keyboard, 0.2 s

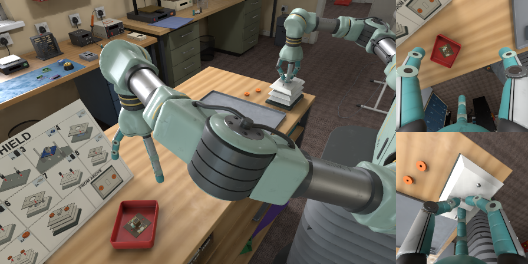R 364 545 1035, 0 100 0, 77 0 -64, 12, tips 0 -12 145, 14 8 146, -12 6 147. L -144 435 460, 0 100 0, 54 0 84, 142, tips 0 82 147, 71 -41 147, -71 -41 147. Base. Camera 655, -3 62 78, 100 5 0

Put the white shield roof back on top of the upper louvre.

R> f3 w1 x12
